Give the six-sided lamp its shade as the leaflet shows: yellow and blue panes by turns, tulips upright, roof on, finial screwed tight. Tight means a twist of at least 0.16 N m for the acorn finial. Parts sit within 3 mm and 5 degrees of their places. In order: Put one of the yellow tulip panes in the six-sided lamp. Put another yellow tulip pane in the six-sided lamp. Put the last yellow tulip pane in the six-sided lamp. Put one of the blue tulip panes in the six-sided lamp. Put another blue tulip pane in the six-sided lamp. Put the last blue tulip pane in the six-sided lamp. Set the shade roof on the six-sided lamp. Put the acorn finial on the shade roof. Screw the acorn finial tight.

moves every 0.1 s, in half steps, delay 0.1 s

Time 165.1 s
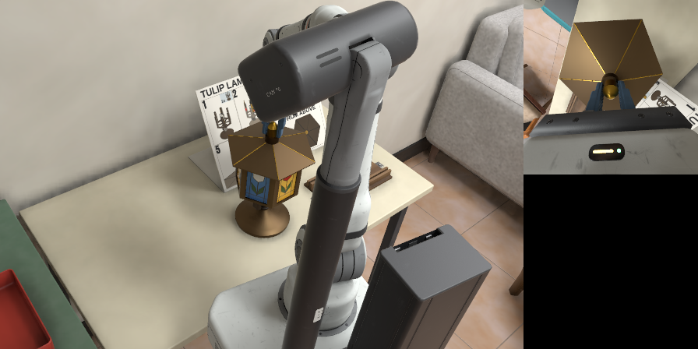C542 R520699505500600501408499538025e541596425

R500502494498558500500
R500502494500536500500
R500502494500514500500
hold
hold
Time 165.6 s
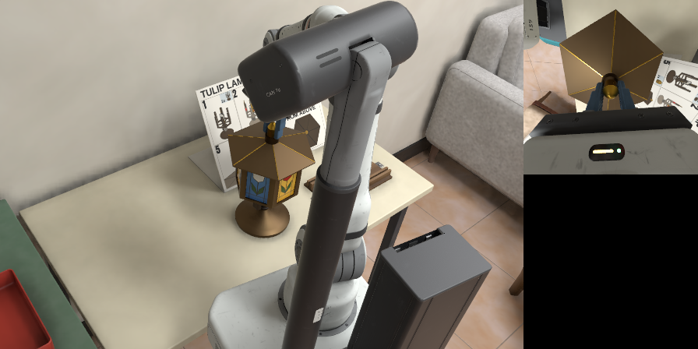C542 R520699505500600501426499567025e541596425

hold
R500502494498524500500
R500504494498552500500
R500504494500562500500
R498504494500558500500
R498504494498536500500
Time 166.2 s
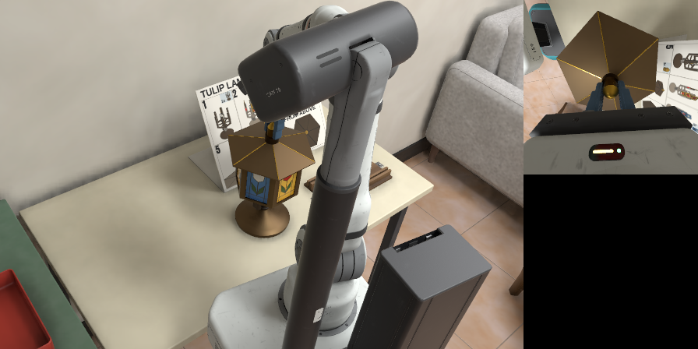C542 R520699505500600501450499587025e541595425

hold
R498504496498502500500
hold
R498504496498504500500
R498504496498526500500
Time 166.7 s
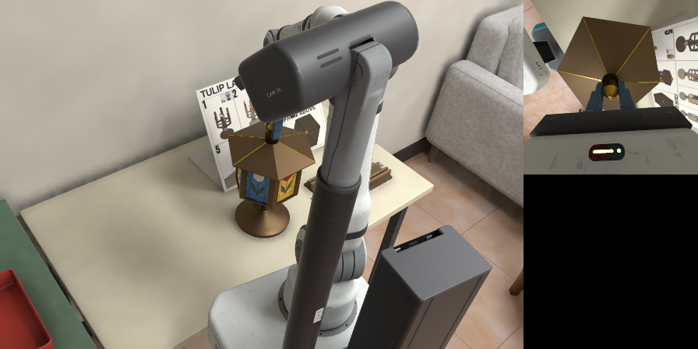C542 R520699505500600501466499594025e541596425

R498504494500550500500
R498504494500560500500
R498504496498558500500
R498504496498536500500
hold
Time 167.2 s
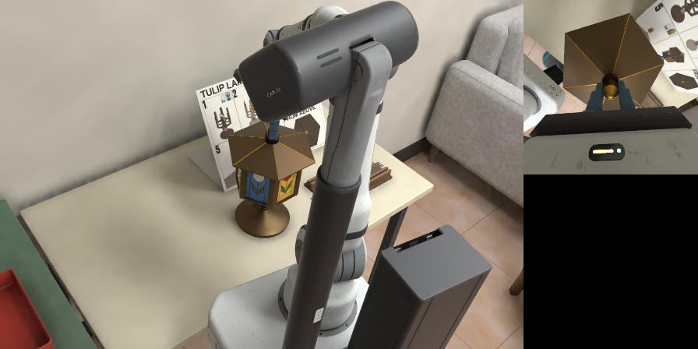C542 R520699505500600501507499600025e541596425

hold
R498504496500512500500
R498504496500524500500
R498504496498528500500
R498504496498528500500
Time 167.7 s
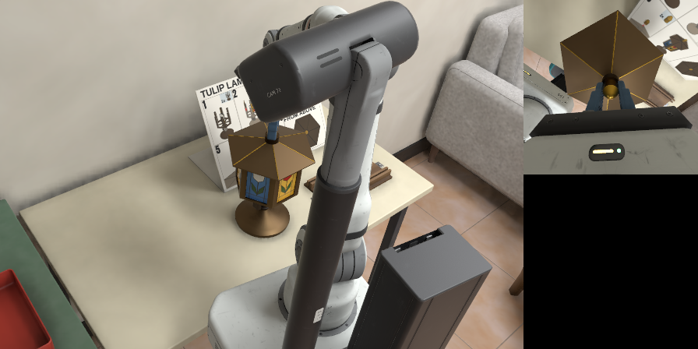C542 R520699505500600501524499597025e541596425

R498504498498528500500
R498504498500524500500
R498504498500514500500
hold
hold
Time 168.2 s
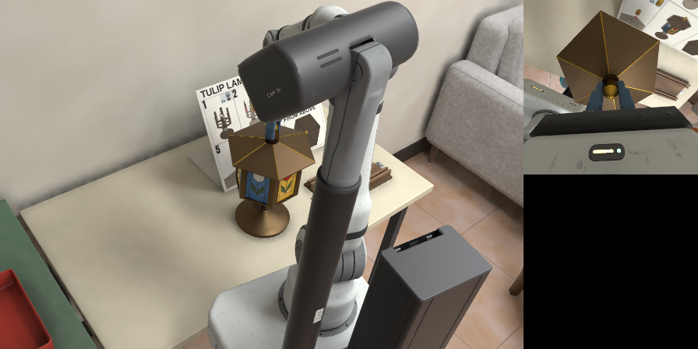C542 R520699505501600501542499591025e541596425

R498504498498512500500
R498504498498524500500
R498504498500528502500
R498504498500528502500
R498504498500528500500
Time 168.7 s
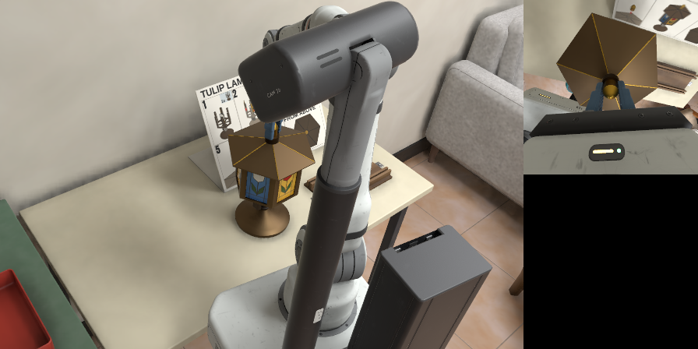C542 R520699504500600501555499583025e541596425

R498502498498524500500
R498502498498514500500
R498502500500506500500
hold
hold
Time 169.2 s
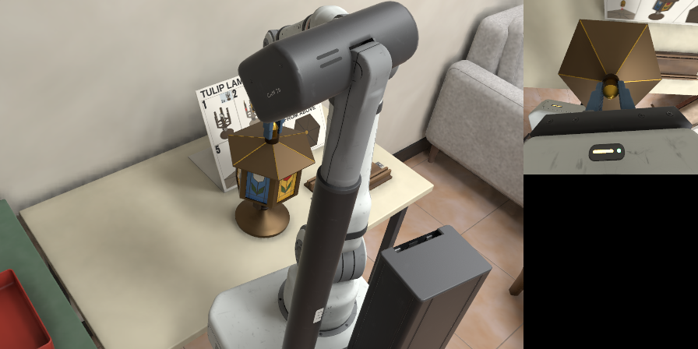C542 R520699504500600501569499572025e541596425

R498502500500510500500
R498502500500522500500
R498502500500528500500
R498504500500528500500
R498504500500528500500
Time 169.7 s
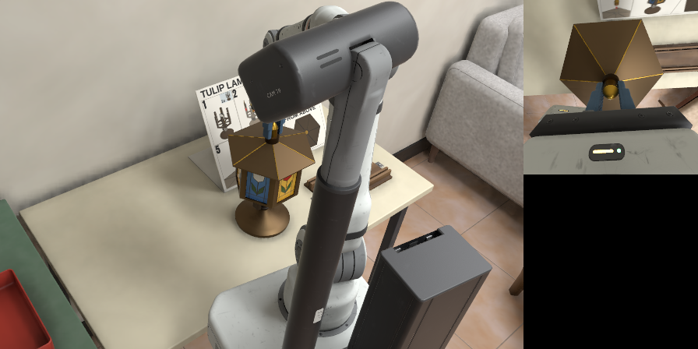C542 R520699504500600501580499560025e541596425

R498504500500526500500
R498504500500516500500
hold
hold
R500502500500498500514
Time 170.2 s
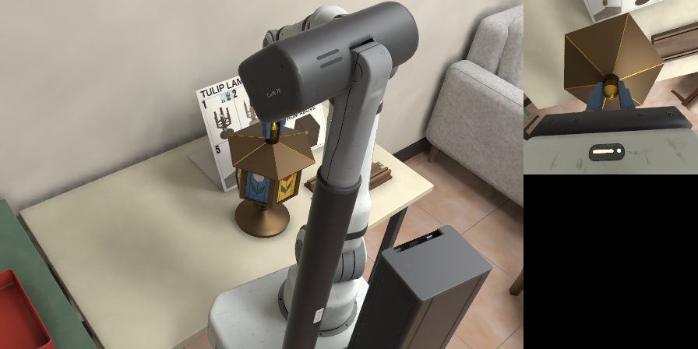C542 R520699504501600501589499547025e541596425

R500500500
hold
R500498498500498500500
R500498500500490500500
R500500500500476500500
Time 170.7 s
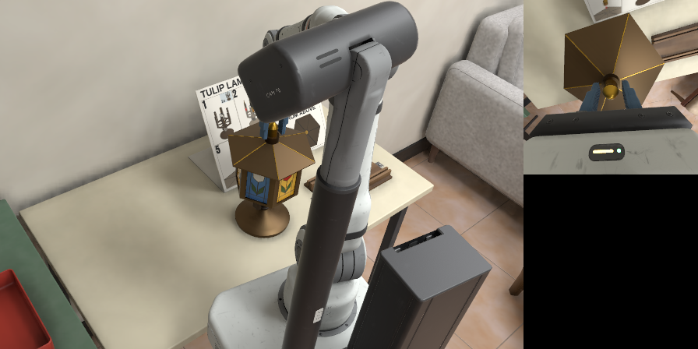C542 R520699504501600501588499547039e541596425

R500500502500446500500
R500500502500416500500
R500500500500402500500
R500500500500400500500
R500500498500400500500
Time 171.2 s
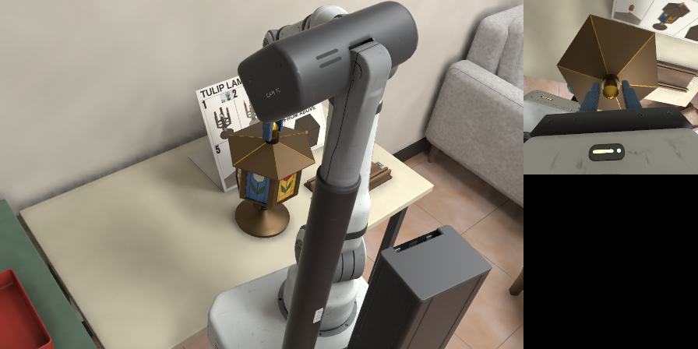C542 R520699505500600501547499588039e541596425

R500500500500400500500
R500498500500400500500
R500498500500402500500
R500498500500402500500
R500500500500400500500
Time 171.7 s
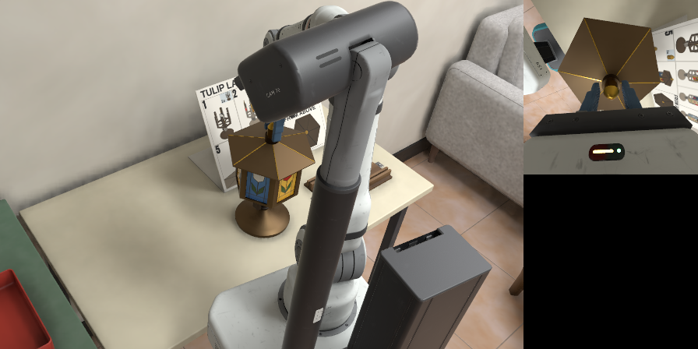C542 R520699505499600501448499586039e541595425

R500500500500400500500
R502500500500400498500
R502500500500400498500
R500500498500400500500
R500500498500400500500
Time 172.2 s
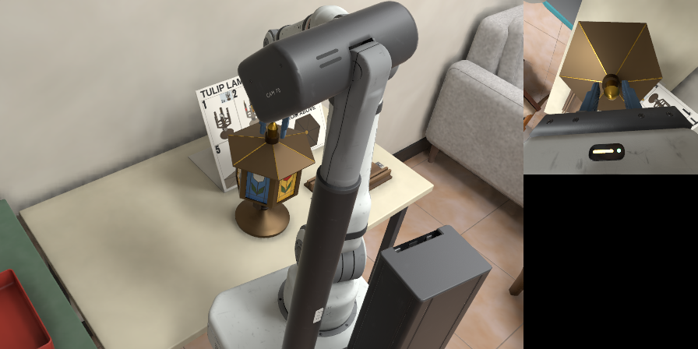C542 R520699504500600500402500517039e541596425

R500500500500400500500
R500500500500400500500
R500500498500400500500
R500500498500402500500
R500500500500402500500
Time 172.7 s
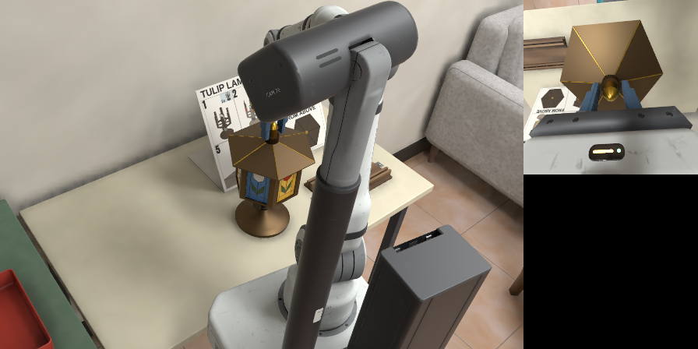C542 R520699504499600500435499424039e541595425

R500500500500400500500
R500500500500400498500
R500500500500400498500
R498500500500400500500
R500500502500400500500
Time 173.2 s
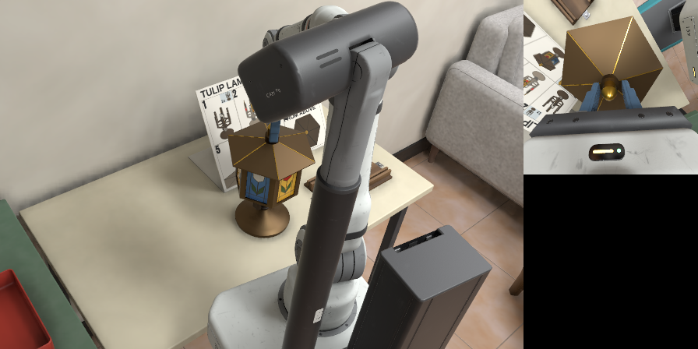C542 R520699504501600499514499401039e541596425

R500498500500400500500
R500500500500400500500
R500500500500400500500
R500500500500402500500
R500498500500408500500
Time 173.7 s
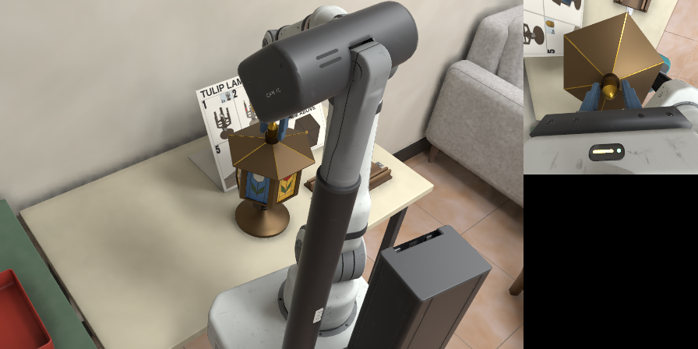C542 R520699504501600500589499454039e541596425

R500498500500442500500
hold
hold
R500500500500500502500
hold
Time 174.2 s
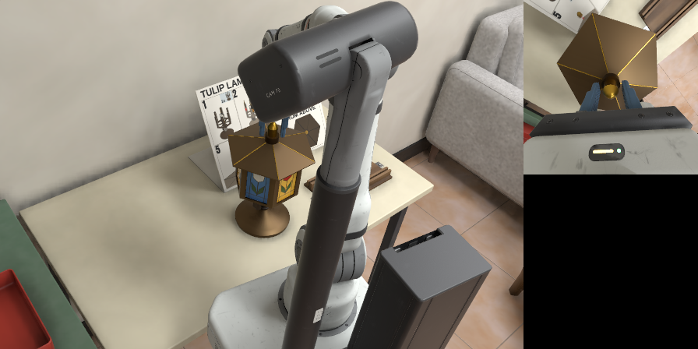C542 R520699504501600500600499496039e541596425

R500500500500500500500
R500500500500500500496
hold
R500500500500500500496
R500500500500500500496
